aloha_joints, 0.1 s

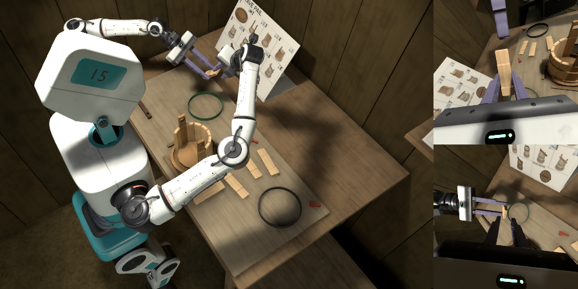R joints 106 6 -78 54 -60 81 26, 536 107 319, -2 62 -78, 45 -69 -56, 30. L joints 111 70 -103 107 -58 44 -49, 539 188 243, 46 -68 -58, -89 -36 -29, 32. Torso joints 380. Base. Camera 2 -705 1299, 30 47 -83, 84 -54 0
[1.943, 1.213, -1.799, 1.859, -1.012, 0.766, -0.856, 0.25, 1.852, 0.113, -1.355, 0.947, -1.052, 1.407, 0.447, 0.23, 0.380, 0.000, 0.000, 0.000]

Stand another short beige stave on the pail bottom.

[1.942, 1.214, -1.797, 1.860, -1.010, 0.767, -0.858, 0.00, 1.845, 0.104, -1.345, 0.910, -1.049, 1.400, 0.418, 0.23, 0.380, 0.000, 0.000, 0.000]
